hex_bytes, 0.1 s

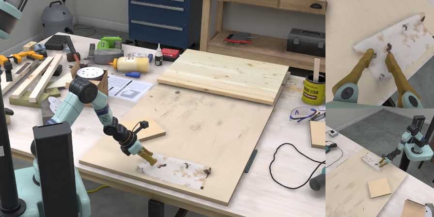R -24 1028 1483, 62 75 23, 35 -1 -94, 32. Camera 1077, 1 48 88, 100 -2 0

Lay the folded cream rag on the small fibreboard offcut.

7DB800822800800800AEC
